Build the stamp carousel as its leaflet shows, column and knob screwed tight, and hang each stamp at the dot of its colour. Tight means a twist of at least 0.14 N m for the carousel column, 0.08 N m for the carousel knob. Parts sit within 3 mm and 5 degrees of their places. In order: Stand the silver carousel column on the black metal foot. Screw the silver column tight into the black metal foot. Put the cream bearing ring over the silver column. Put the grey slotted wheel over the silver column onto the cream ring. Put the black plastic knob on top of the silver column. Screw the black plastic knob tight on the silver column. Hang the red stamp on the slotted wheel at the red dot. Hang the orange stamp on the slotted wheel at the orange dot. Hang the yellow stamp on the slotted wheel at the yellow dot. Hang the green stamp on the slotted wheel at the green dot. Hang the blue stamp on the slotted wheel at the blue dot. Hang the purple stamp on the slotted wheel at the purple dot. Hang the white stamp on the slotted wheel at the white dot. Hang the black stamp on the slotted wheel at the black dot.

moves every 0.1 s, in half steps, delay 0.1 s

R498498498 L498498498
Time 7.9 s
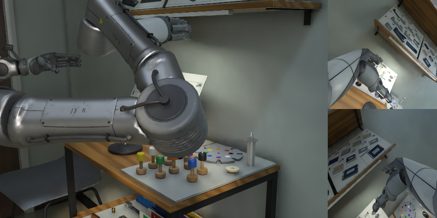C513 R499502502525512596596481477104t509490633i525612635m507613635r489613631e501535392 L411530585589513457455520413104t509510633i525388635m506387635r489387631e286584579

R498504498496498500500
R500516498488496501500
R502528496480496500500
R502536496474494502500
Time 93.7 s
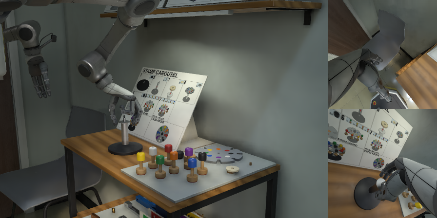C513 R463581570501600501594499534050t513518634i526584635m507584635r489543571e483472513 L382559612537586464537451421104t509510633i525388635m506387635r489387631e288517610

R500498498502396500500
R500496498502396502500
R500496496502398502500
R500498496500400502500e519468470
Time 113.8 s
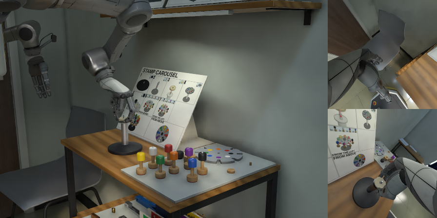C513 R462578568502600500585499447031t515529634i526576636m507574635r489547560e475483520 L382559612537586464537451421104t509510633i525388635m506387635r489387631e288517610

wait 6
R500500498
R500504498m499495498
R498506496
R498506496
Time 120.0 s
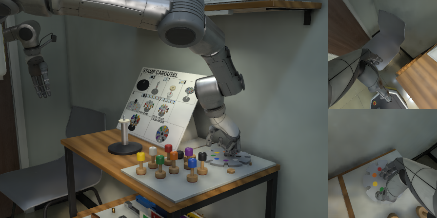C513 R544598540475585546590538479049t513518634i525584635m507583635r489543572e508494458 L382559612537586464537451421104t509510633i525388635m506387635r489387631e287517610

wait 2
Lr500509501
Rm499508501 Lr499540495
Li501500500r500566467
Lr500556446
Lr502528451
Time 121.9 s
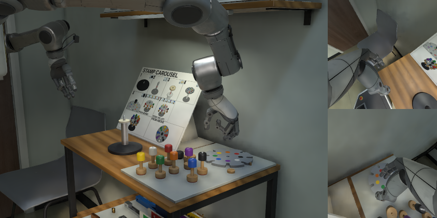C513 R542581542475584547590538479051t513518634i525584635m507586636r489543572e510481454 L412560601546585475546453425065t512489634i526408636m506408635r489457571e323516626

R452430524508502503500 L598502457505486494500t501483498i499508499m500508498r500499498e640482509
R447448527508502503500 L598502457505486494500t500501500i500502500m500502500r500499500e636476502
R445474529508502503500 L598502457505486494500t500499500i500502500m500502500r500500501e635468494
R449498525508502505500 L598500457505486492500t499505501i501500500m500500501e632460486
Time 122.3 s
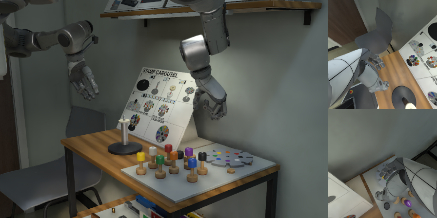C513 R531566548475581553589541479050t513518634i525584635m507584635r489543572e510470454 L437561591553583485553453429047t514479634i525416636m506416635r489456570e361511627

R460508522508502503500 L598500457505486492500e631454476
R473510514 L596502457505484494500i500501500e626456465
R486504505 L598502459505484494500e615478452
L598506457505486494500e605488445
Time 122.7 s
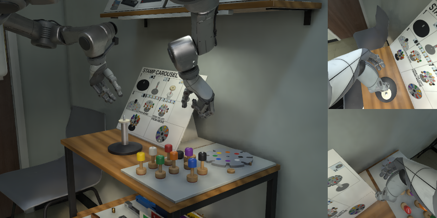C513 R524567552475578557588543480050t513518634i525584635m507584635r489543572e510471456 L456562583557582493558453433049t513482634i526416635m506416635r489457572e382504623

L596512457505486494500e600490439
L590514460505486492500e586498436
L577516467505488494500e568510438
L563518472503492494500
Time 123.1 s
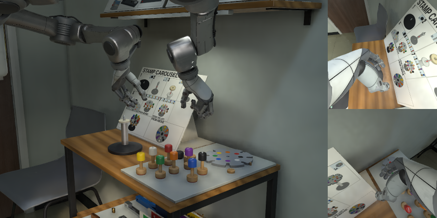C513 R524568552475578557588543480050t513518634i525584635m507584635r489543572e509471456 L478564575561579503564454438049t513482634i526416636m506416635r489457572e403501610

L548516478503494494500
L530510485502496496500
L511504495500498498500
hold
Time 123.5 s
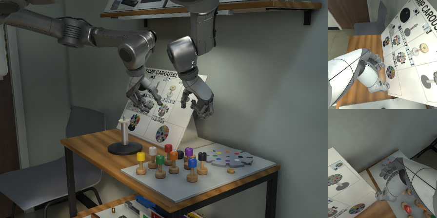C513 R524568552475578557588543480050t513518634i525584635m507584635r489543572e509471456 L489568570562578508566454441049t513482634i526416636m506416635r489457572e412503600

hold
hold
hold
hold
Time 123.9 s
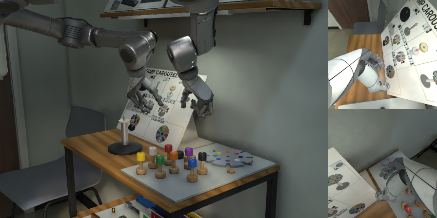C513 R524568552475578557588543480050t513518634i525584635m507584635r489543572e510471456 L490568570563578508566453441049t513482634i526416636m506416635r489457572e412504600

R494498501 L496496500
L494496499
hold
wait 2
B500499500
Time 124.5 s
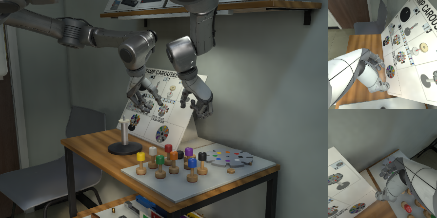C513 R523568552475578557588543480050t513518634i525584635m507584635r489543572e509471456 L489568570563577508566453441049t513482634i526416636m506416635r489457572e412504600

B500493500
B500480500
B500466500
B500455500
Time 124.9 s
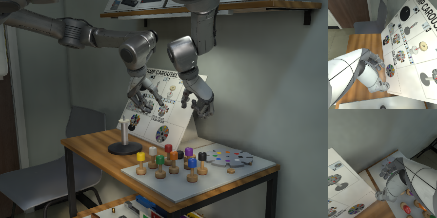C513 R526567549475579557588543479050t513518634i525584635m507584635r489543572e514471450 L492568567563577507565452441049t513482634i526416636m506416635r489457572e417504594

B500448500
B499444500
B499444500
B500449500
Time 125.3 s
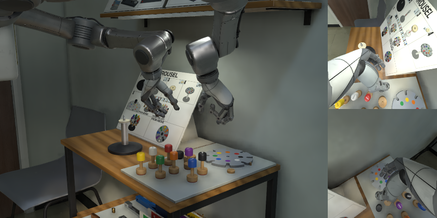C513 R541568529475578557588543480050t513518634i525584635m507584635r489543572e528471431 L506568547563578508566453441049t513482634i526416636m506416635r489457572e431504575

R494496503500500500500 B500458500
B500469500
B500483500
L493498505
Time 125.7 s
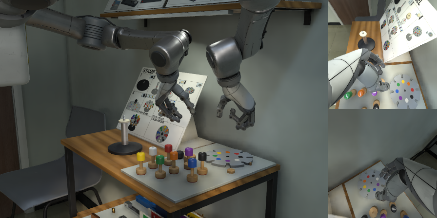C513 R550568517474578557588544480050t513518634i525584635m507584635r489543572e536471422 L516568535562578508566453441049t513482634i526416636m506416635r489457572e438504566

hold
hold
hold
hold
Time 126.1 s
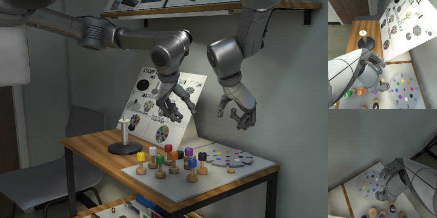C513 R549567518475578557588543480050t513518634i525584635m507584635r489543572e536471421 L516568535563577508566453441049t513482634i526416636m506416635r489457572e439504565

hold
hold
hold
hold
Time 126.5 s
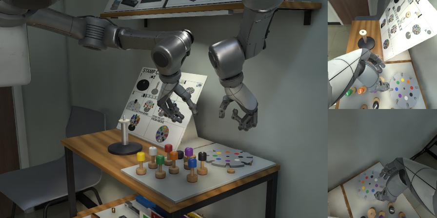C513 R550568516474578557588544480050t513518634i525584635m507584635r489543572e536471420 L516568534563578508566453441049t513482634i526416636m506416635r489457572e439504564

hold
R521508516 L515506511
R545520532 L532514525
R556526543 L543520534
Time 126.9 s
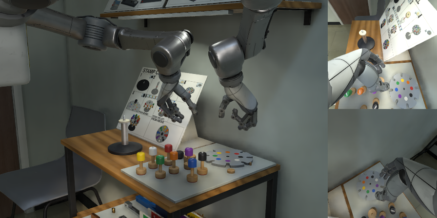C513 R552568518474578557588544480050t513518634i525584635m507584635r489543572e536472422 L517568535563577508566453441049t513482634i526416636m506416635r489457572e439504564

R554524545 L545520536
R545518536 L541518534
R532512525502502498500 L533514531
R515506511 L526510524500500498500
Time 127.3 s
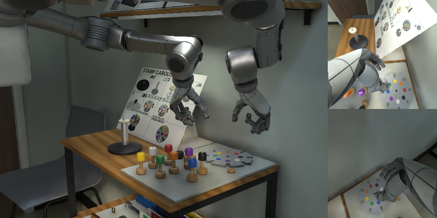C513 R564574527474578557587544480050t513518634i525584635m507584635r489543572e535481429 L527573543562578508566453441049t513482634i526416636m506416635r489457572e442504561

L520506518
L511504511
hold
hold
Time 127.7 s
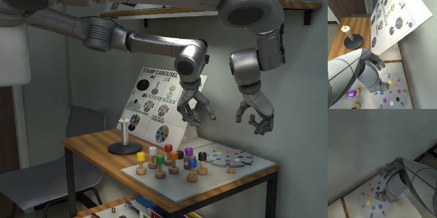C513 R566575528475578557588544479050t513518634i525584635m507584635r489543572e534484431 L533575547562578508566453441049t513482634i526416636m506416635r489457572e444504558

hold
R500526500 L506524499
R502554498 L514550497500502498500
R502570498500502498500 L514566495
